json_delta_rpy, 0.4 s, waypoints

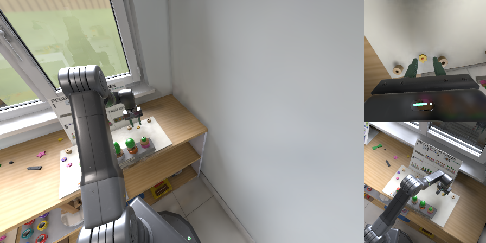R 524 -424 49, 0 0 -100, 49 87 0, 39. Base. Camera -119 -69 702, 43 -59 -69, -81 -59 0

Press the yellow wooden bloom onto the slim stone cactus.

{"arm": {"position": {"x": -0.5, "y": 1.0, "z": -2.8}, "rotation": {"roll": -0.1, "pitch": -0.1, "yaw": -0.1}}}
